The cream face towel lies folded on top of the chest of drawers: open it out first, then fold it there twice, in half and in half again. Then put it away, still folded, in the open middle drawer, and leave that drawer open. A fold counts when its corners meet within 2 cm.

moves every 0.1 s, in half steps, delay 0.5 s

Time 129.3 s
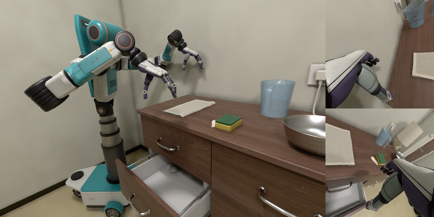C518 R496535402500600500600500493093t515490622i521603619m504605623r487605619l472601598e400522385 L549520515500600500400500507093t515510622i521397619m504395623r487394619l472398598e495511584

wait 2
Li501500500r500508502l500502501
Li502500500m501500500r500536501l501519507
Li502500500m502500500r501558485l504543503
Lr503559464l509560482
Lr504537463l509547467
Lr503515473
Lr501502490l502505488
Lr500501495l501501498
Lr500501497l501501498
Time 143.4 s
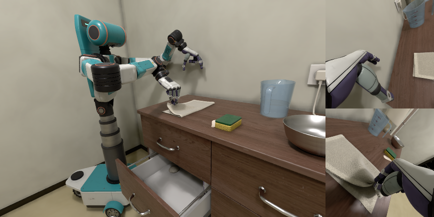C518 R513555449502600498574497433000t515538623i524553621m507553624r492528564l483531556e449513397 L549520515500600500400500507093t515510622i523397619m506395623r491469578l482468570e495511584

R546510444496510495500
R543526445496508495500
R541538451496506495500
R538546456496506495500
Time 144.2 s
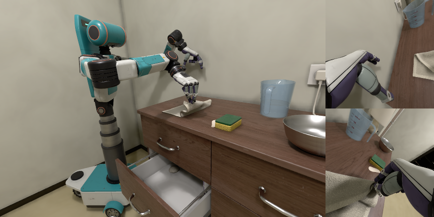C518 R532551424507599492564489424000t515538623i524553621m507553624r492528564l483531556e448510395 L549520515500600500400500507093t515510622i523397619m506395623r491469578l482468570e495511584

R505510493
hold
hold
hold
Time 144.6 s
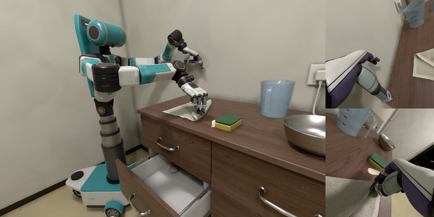C518 R540562415508599489561487422000t515538623i523552621m507553624r492528564l483531556e449514397 L549520515500600500400500507093t515510622i523397619m506395623r491469578l482468570e495511584

hold
R500498500t502515494m499491496l500500501
Rt501509496i500499499m499496497r500500502l501499504
Rt501499499i500507502m499506499r499502509l500500511
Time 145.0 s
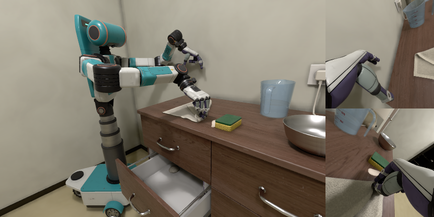C518 R541564414508599489560486421000t515538623i523552620m507553624r492528564l483531556e450514397 L549520515500600500400500507093t515510622i523397619m506395623r491469578l482468570e495511584

Rt500492499i500512502m499511499l499501512
Rt500490500i500511502m500511499l499501507
Rt500493500r500501503
Ri500502500r500501503l500501502
Rr500501503
R501500496497500498500t500499500l500501502
R506500477488496489500t500496500i500504500m500504500r500500501l500501503
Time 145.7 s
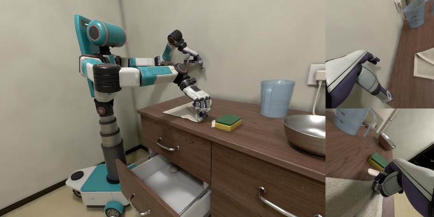C518 R541564414508599489560486421003t515538622i524557622m506556623r492529571l483530563e450514397 L549520515500600500400500507093t515510622i523397619m506395623r491469578l482468570e495511584

R508496460478494482500t500493500i500507500m500506500
R509488455475494480500
R509474465480492484500t500499500i500501500m500501500
R503458495490488493500t500498500i500502500m500502500
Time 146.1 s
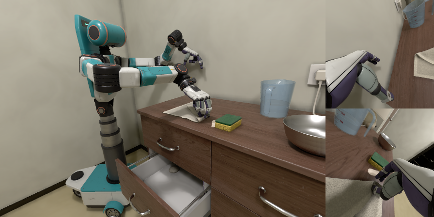C518 R541564414508599489560486421020t515530622i524565623m507566622r491531577l482532568e450514397 L549520515500600500400500507093t515510622i523397619m506395623r491469578l482468570e495511584

R499452523499484502500t500495500i500506500m500506500l501500500
R497466547504476508500t500494500
R498482559506470512500
R496490565507468515500e503484499
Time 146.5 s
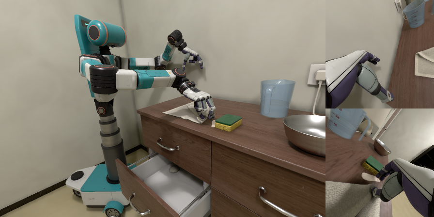C518 R543563406520595476560469426032t515524622i524571623m507571622r491531578l481533570e447515395 L549520515500600500400500507093t515510622i523397619m506395623r491469578l482468570e495511584

R497492568507466515500
R497492568505466513500
R497492568505468513500
R497492571508466513500
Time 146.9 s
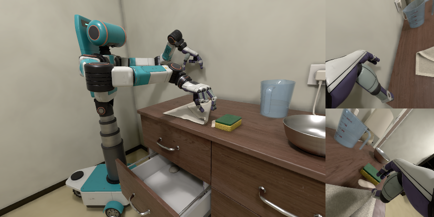C518 R544554410523594476569467436041t515520622i524576623m507576623r491531578l482532570e444512394 L549520515500600500400500507093t515510622i523397619m506395623r491469578l482468570e495511584

R497492571508466513500
R497492568507468515500
R496494565507468515500e521486512
R494496561507466515500
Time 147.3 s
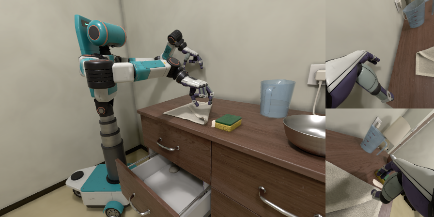C518 R543553423518597485585476452044t515518622i524577623m507577623r491531578l482532570e446510394 L549520515500600500400500507093t515510622i523397619m506395623r491469578l482468570e495511584

R488500560506470512500
R470518569504482508500
R458528571
R472518544
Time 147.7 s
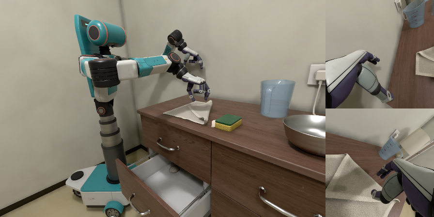C518 R543551441510599495597489477044t515518622i524577623m507577623r491531578l482532570e449509396 L549520515500600500400500507093t515510622i523397619m506395623r491469578l482468570e495511584

hold
R498500499
hold
R499506497
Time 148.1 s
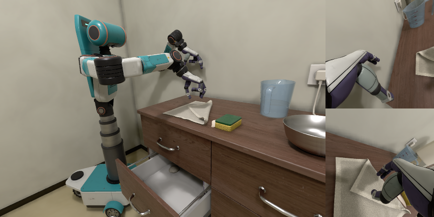C518 R539553455502600500600498497044t515518622i524577623m507577623r491531578l482532570e453508399 L549520515500600500400500507093t515510622i523397619m506395623r491469578l482468570e495511584

R499530484
R497550473
R496546478
R497532493
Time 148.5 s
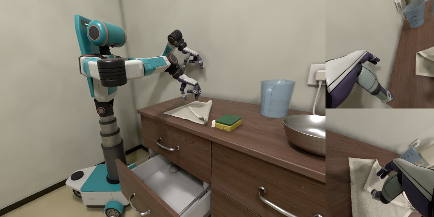C518 R536555461501600500600499498044t515518622i524577623m507577623r491531578l482532570e454510399 L549520515500600500400500507093t515510622i523397619m506395623r491469578l482468570e495511584

R500514500
Rt500503500i500498500m500499500
R503498499i500499500
R504498501t500508499i500496500m500497500r500499497l501500499
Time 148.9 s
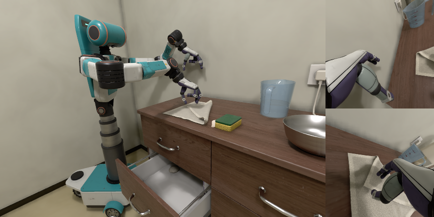C518 R535561458501600500600499498044t515518622i524577623m507577623r491531578l482532570e452512398 L549520515500600500400500507093t515510622i523397619m506395623r491469578l482468570e495511584

R506498502t500502500r499500500l500500501
R507498500t500503500i500495500m500496500r500500501l500500501
R506500499t500502501i500495500m500496501r500500501
R504500501i500495500m500496501
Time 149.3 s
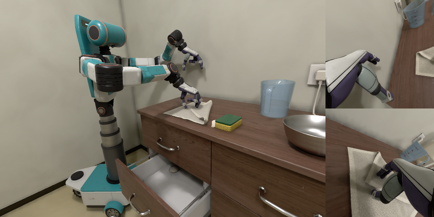C518 R535566457501600500600499498043t515519622i524577623m507577622r491531578l482532570e451514398 L549520515500600500400500507093t515510622i523397619m506395623r491469578l482468570e495511584

R504500501t500503500i500495500m500496500
R506498499t500505500i500495500m500494500
R507498500i500495500m500494500
R506500502t500504500i500495499m500495500
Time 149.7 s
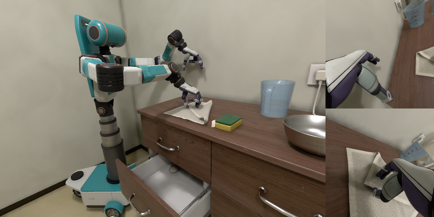C518 R536566457501600500600499498034t515523621i524572623m507573622r491531578l481532570e452514398 L549520515500600500400500507093t515510622i523397619m506395623r491469578l482468570e495511584

R504500501t500505500m500495500
R504500501t500505500i500496499m500495500e502494501
R506498499t500505500i500498500m500495500e503492502
R504498501t500505500
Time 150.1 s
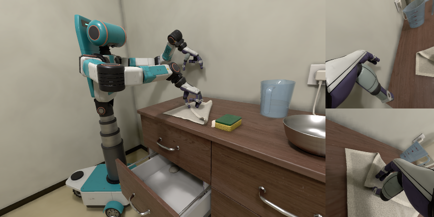C518 R538566457501600500600499498025t515527622i524566623m507567623r491531579l482532571e453514399 L549520515500600500400500507093t515510622i523397619m506395623r491469578l482468570e495511584

R502502501
Rt500500499i500501500
Rt500505498i500499500m500496499r500500498l501500499
Rt501510496i499496499m499493498r500499496l501499497
